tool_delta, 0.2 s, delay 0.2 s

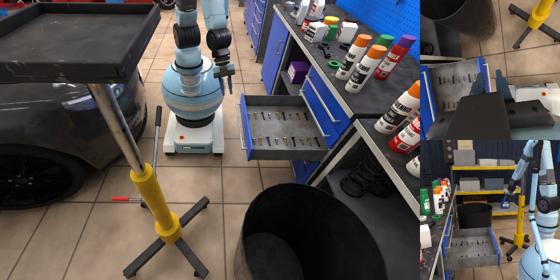R 84 530 756, 20 89 -40, -98 20 -4, 25. Camera 967, 1 76 65, 100 -1 0

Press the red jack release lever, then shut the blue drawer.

R553576489494512497488
